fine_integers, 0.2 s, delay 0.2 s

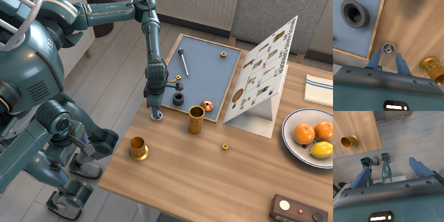R 340 -230 1021, 0 0 -100, 0 -100 0, 110. L 434 160 804, 0 0 -100, 12 -99 0, 43. Base. Camera 727 -552 1843, -20 56 -81, 94 33 0
34017,-23018,102051,31416,-4,7,11000,43450,16000,80407,-31332,-1941,70,4283,0,0,0

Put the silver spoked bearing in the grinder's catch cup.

34033,-23008,102048,31415,-4,4,11000,43339,15925,77412,-31410,-1936,40,2760,-12,24,-1
